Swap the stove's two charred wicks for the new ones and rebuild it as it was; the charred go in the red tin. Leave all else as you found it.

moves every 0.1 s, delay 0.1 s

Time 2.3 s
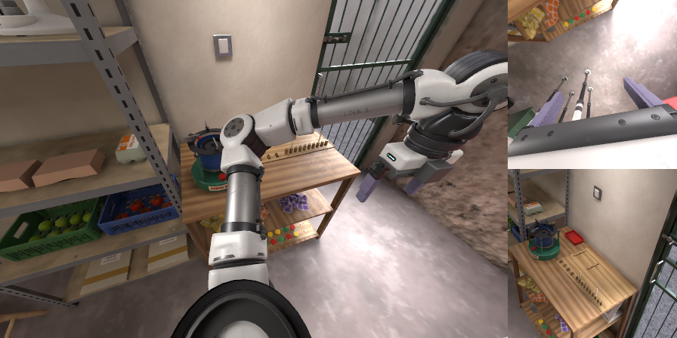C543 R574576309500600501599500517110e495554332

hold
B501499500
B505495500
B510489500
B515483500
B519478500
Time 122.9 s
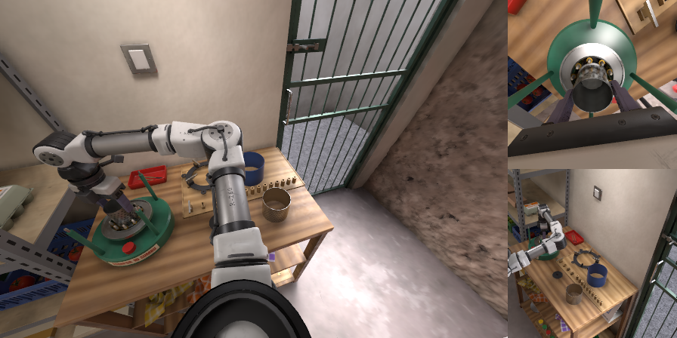C543 R393615325500600499599499489074e482558332

hold
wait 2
R500491500
R500480500
R503465501e504483496
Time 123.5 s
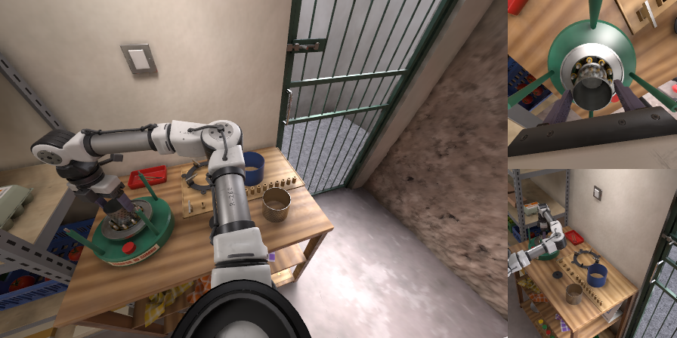C543 R393613325500600499599499489076e483557332

R509459501500499500500e508479495
R525469504500497500500e525484498
R542488506500494500500e542494502
R553504508500493500500e552503504
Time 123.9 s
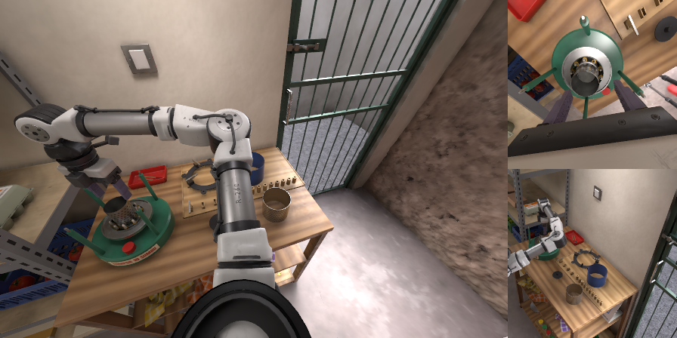C543 R400599326500600499600500491076e487550331

R555511508500493500500e554508502
R555514508500493499500e554511499
R554513508499493499500e554511495
R554513508499493499500e553511492
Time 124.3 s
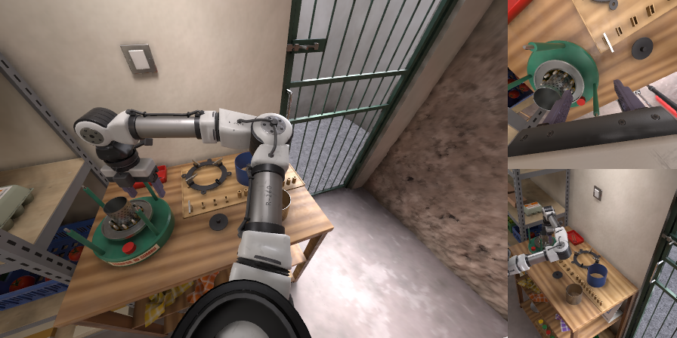C543 R422604330500600500600500502076e509553331

R555513508500493500500e553512488
R555514508500493500500e553513484
R555514508500493499500
R554514508499493499500
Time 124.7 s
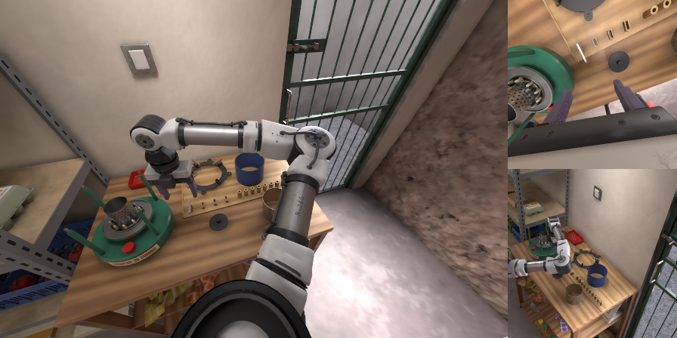C543 R445609333499600500599501512076e532558326

R554513508499493499500
R555513508500494499500e547514471
R555513508500494499500e544512468
R555513508500493499500e541514466
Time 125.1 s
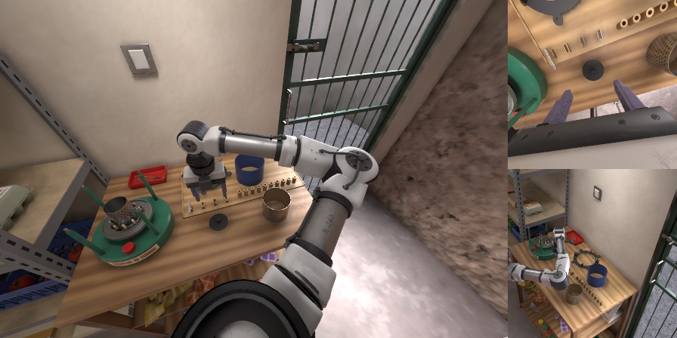C543 R468615337500600500598500522076e552565316

R555514508500493500500e537515464
R555514508500493500500e533513463
R554513508500493499500
R551512508500493499500
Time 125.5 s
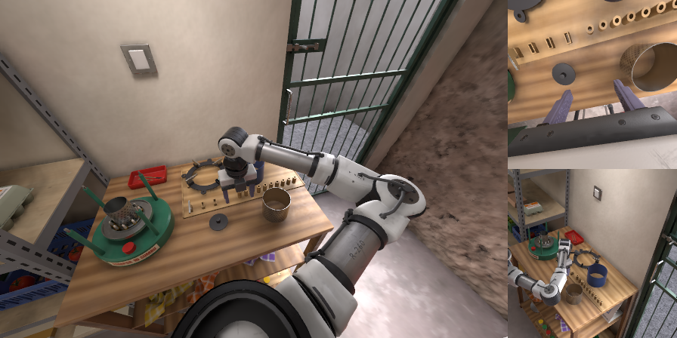C543 R490621340500600500595500532076e569571301

R547512507500494499500
R537509505500496500500
R525506504500497500500
R512503502
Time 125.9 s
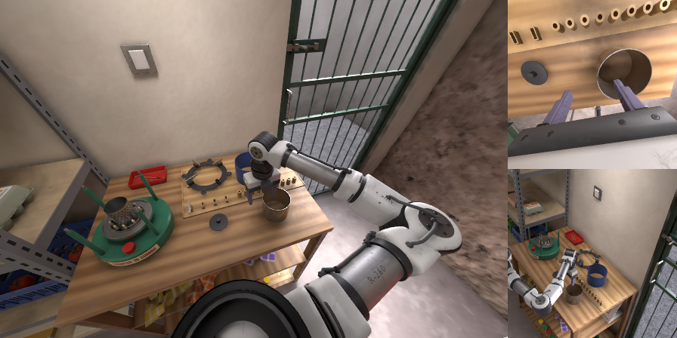C543 R508625343500600500592500539076e578577288

hold
R500500500
hold
R500500500500500500460
R500501500500500500460
R500502500500500500460
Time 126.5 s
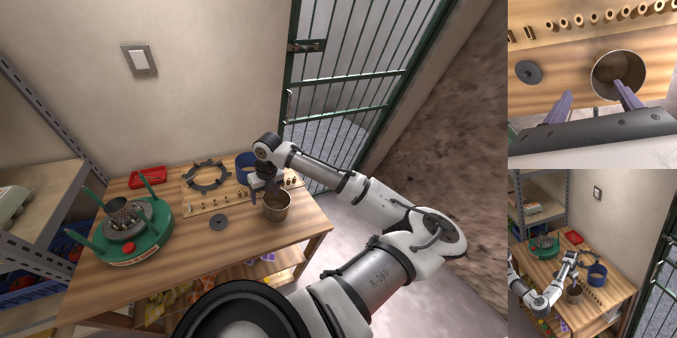C543 R510626343500600500592500540076e579577286

R499503500
R499504500500500500460
R499504500500500500466
R500504500e501497501
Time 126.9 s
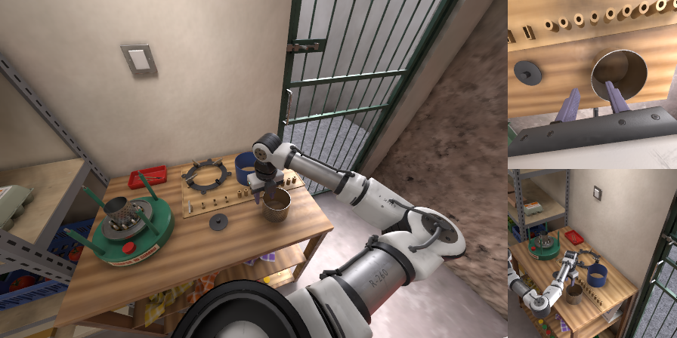C543 R510627343500600500592500540041e579578286

R500503500e501497501
R500503500
R500504500
R500503500
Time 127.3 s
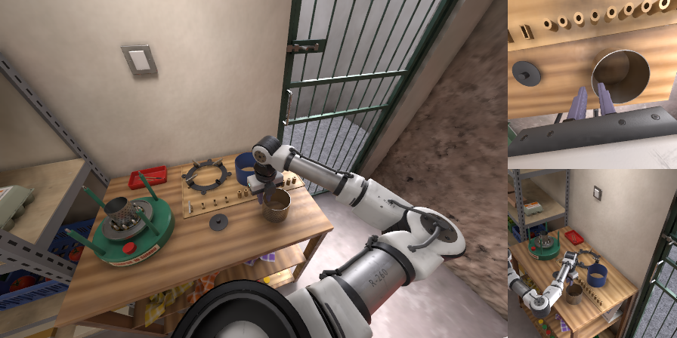C543 R509628343500600500592500540021e579578286

R500508500
R500513500
R500517500
R500516500
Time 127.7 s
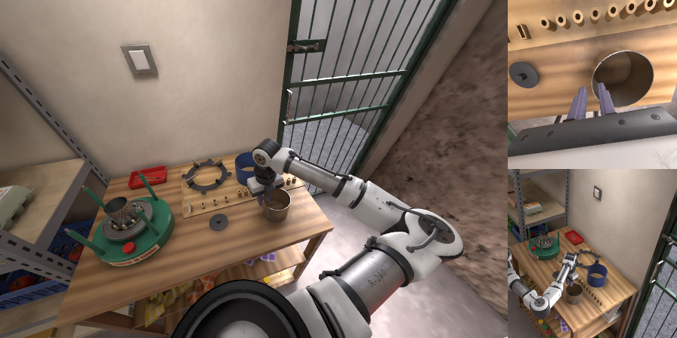C543 R509632343500600500592500540021e579580286

R500511500
R500504500
hold
hold
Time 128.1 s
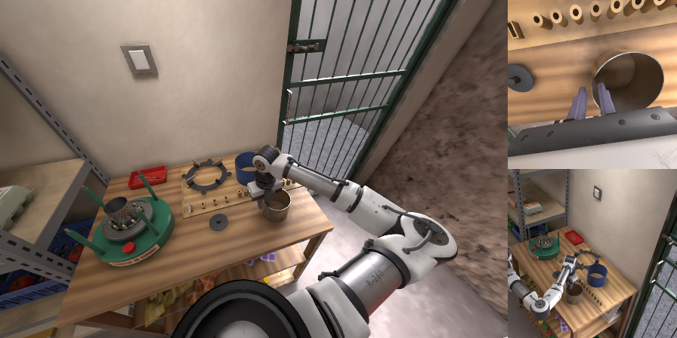C543 R509636343500600500592500540021e579583286

R500500500500500500479
hold
hold
hold
hold
